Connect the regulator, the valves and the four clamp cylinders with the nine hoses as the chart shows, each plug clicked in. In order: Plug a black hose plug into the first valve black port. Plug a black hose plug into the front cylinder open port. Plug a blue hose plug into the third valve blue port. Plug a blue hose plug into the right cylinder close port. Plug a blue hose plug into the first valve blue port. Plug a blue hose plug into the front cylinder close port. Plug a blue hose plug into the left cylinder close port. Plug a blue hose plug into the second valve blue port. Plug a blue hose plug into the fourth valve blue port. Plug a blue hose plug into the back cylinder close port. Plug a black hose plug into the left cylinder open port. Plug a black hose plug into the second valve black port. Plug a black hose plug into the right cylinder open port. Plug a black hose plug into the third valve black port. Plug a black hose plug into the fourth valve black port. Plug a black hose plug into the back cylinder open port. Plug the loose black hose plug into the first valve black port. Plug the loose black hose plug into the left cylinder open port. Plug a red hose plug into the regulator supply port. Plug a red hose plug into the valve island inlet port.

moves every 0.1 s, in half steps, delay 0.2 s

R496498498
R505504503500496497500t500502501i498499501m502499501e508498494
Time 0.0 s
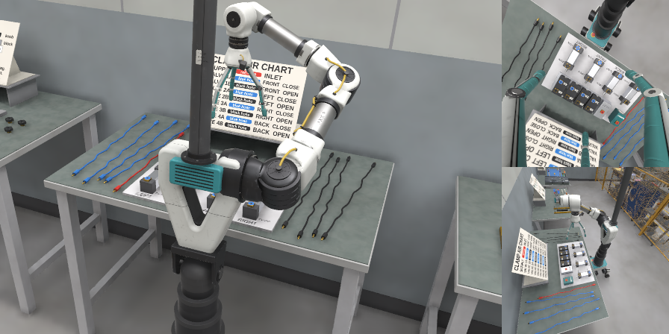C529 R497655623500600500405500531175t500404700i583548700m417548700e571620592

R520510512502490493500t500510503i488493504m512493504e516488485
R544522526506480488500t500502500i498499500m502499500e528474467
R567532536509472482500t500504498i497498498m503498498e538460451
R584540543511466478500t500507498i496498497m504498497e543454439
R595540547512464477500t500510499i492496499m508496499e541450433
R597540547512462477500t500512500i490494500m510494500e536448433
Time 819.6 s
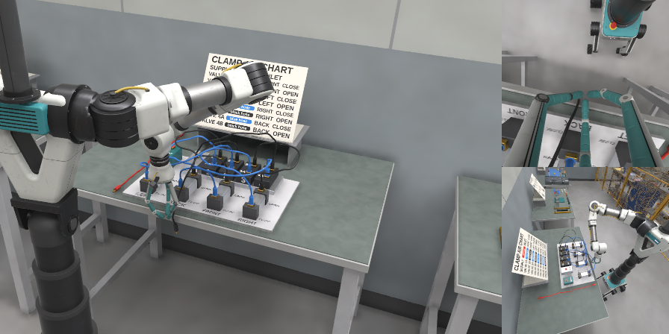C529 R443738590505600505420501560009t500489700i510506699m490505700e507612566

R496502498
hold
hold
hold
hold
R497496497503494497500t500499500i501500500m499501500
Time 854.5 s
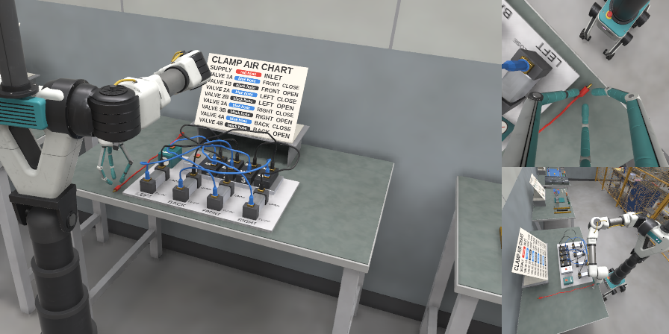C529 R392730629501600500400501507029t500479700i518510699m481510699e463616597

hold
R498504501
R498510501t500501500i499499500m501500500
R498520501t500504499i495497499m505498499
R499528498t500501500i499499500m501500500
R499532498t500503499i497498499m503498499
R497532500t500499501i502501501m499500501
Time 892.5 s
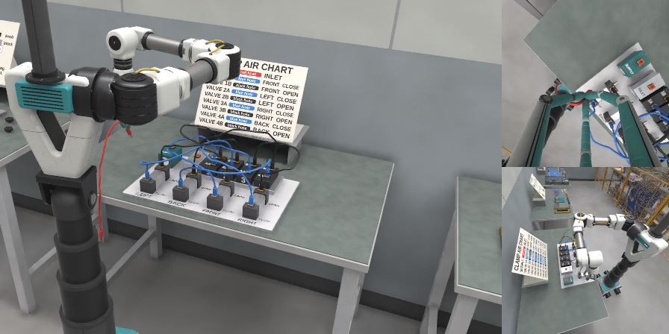C529 R403683645498600496600502502002t500493701i505502699m491506701e487614616

R562534558490474513500
R559530557490474513500
R558524559492476512500
R553522560493478511500
R551520559495480509500
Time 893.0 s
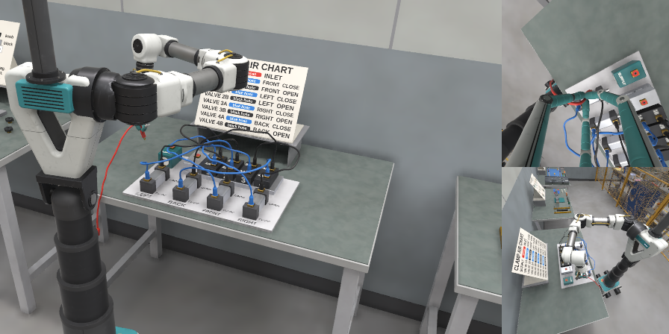C529 R413690654491599489598511517002t500493701i505502699m491506701e493621612

R548518562495482509500
R546518563495482509500
R546516563495484509500
R546518560495484507500
R542518556497488505500
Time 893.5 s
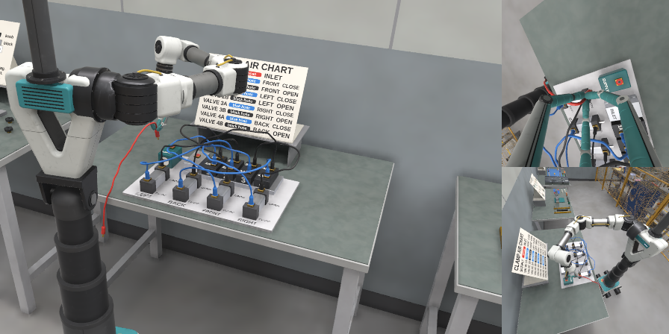C529 R425695668485597481593521532002t500493701i505502699m491506701e491625613

R535520549498490504500
R527522543
R519524536500496500500
R514522530
R508516522
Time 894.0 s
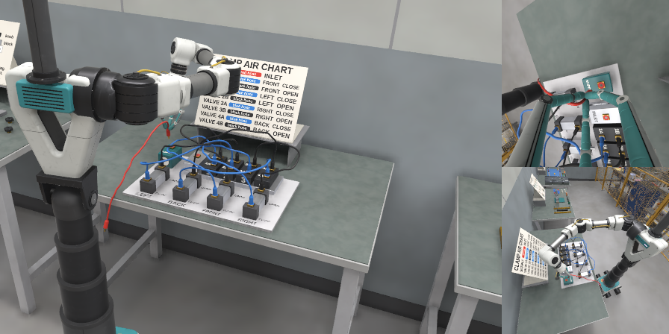C529 R433699680482596477588526539002t500493701i505502699m491506701e485627616

R504508515
hold
hold
hold
hold
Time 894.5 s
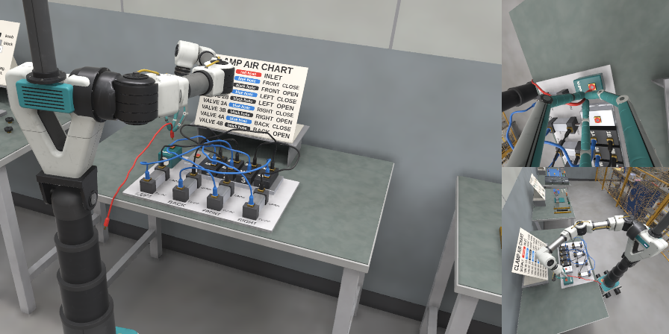C529 R436703684483596476588526540002t500493701i505502699m491506701e481628618

hold
hold
hold
hold
hold
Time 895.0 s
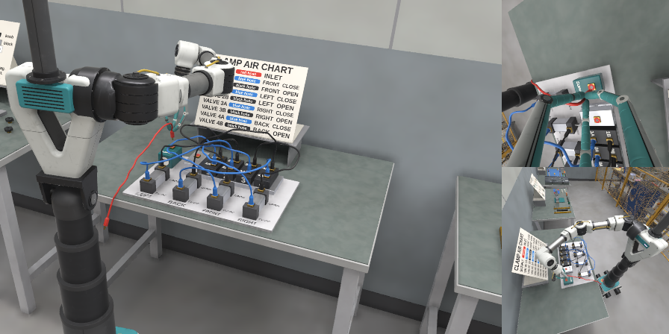C529 R436703685483596477588526540002t500493701i505502699m491506701e481628618

R497504497497500503500
R498510494495500504500
R498516494495500504500
R497518493495500504500
R497518493
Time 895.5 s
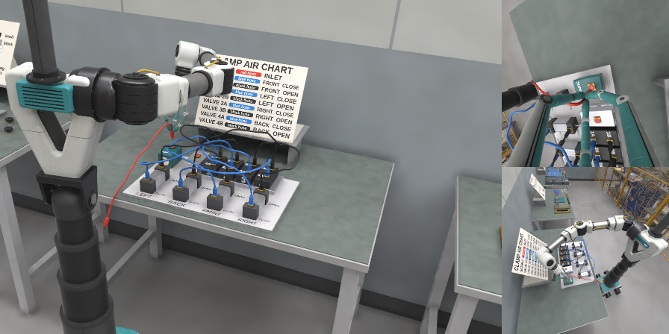C529 R436703684482595475588527539002t500493701i505502699m491506701e481628619

R498516494
R497514497
R497512500
hold
hold
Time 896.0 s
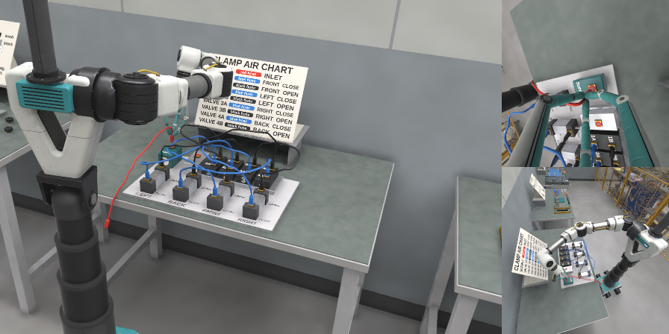C529 R436707684480594473587529539002t500493701i505502699m491506701e480631619

hold
R497498497
hold
hold
R496498498
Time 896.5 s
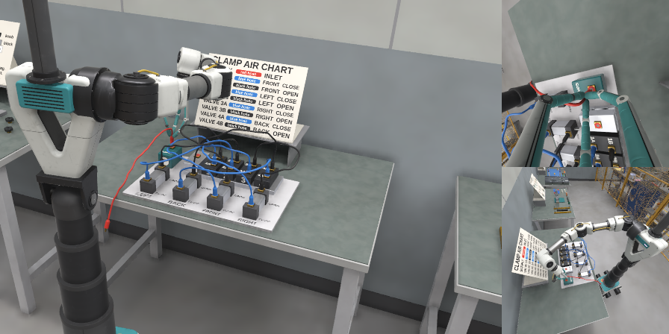C529 R435709684480594473587529539002t500493701i505502699m491506701e479631619

hold
R496500498
R497502497
R497506497
R497506497
R497508497
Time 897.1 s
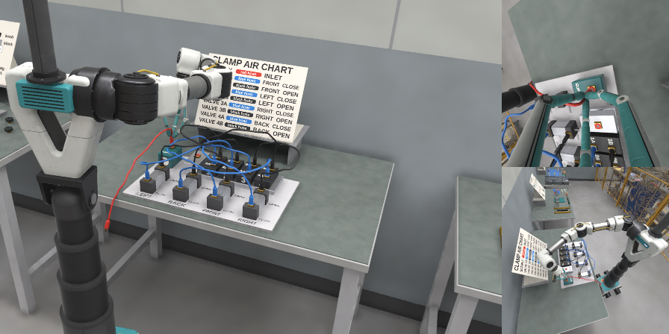C529 R435709684480594474587529539002t500493701i505502699m491506701e479631619

R497506497
R499508496
R499508498
R499508498
hold
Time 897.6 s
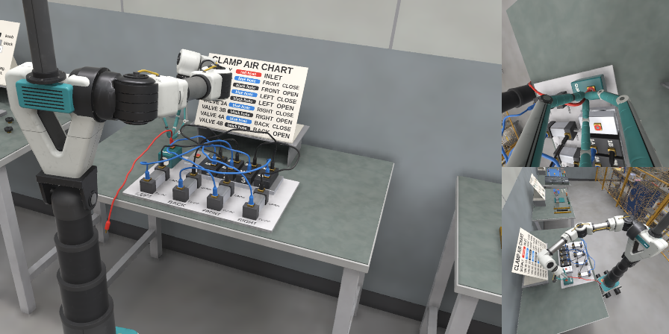C529 R435710684480594474587529539002t500493701i505502699m491506701e479632619

hold
R499502496
R499502496500500500500
hold
R496502495503500497500
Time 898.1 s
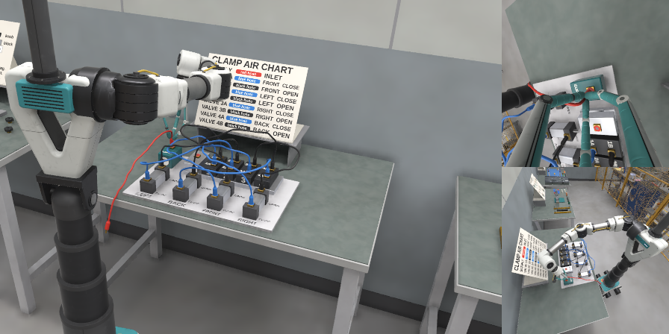C529 R435711684480594474587529539002t500493701i505502699m491506701e479633619

R495502494511500491500
R494502492518500488500
R492502491523500484500
R494502492523500484500
R492502493523500481500
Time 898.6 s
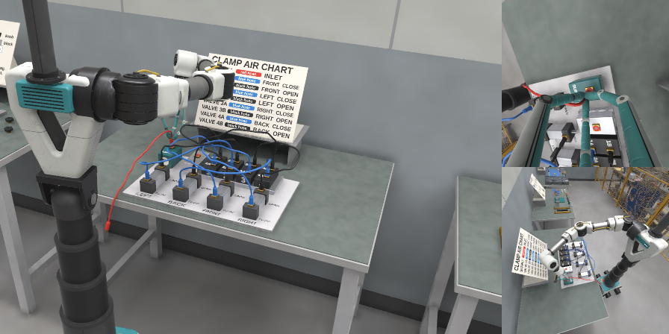C529 R435711684484597480588523541002t500493701i505502699m491506701e482632617

R493502495523500481500
R492502493523500481500
R495502494520500486500
R496502495514500491500
hold
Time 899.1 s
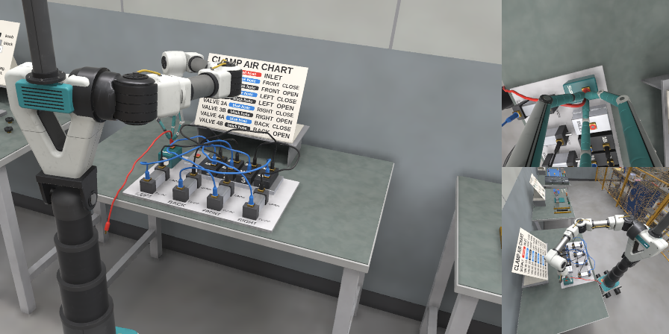C529 R435711684496600496590505543002t500493701i505502699m491506701e488628615

hold
hold
hold
hold
R500502500
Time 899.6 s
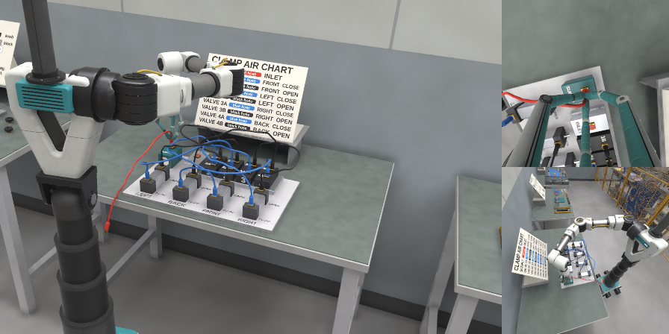C529 R434711684499600500590501543002t500493701i505502699m491506701e489627614

R503502500
R503506500
R503510500
R502512499
R502514499
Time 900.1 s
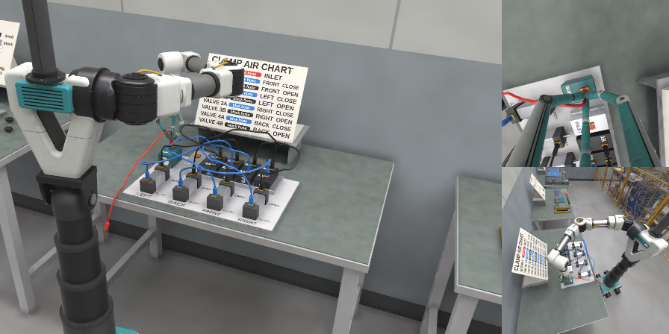C529 R435711684499600500590501543002t500493701i505502699m491506701e489627614

R500514497
hold
hold
hold
hold
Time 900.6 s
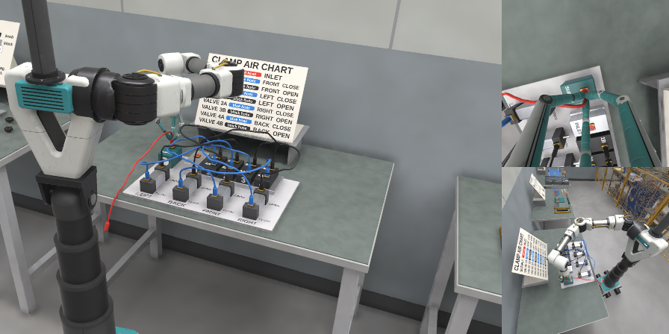C529 R435712684498600500590501543002t500494700i505503699m491506701e489628614

hold
R500510497
R501512494
R501514494
R499514496
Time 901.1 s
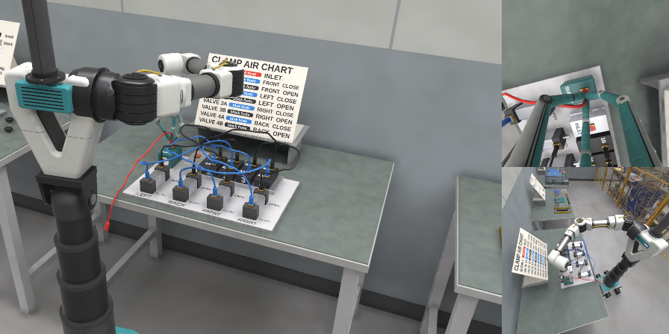C529 R435713684498600500590501543002t500494700i505503699m491506701e489628614

R499518496
R500520497
R500520497499500498500
hold
R502520496
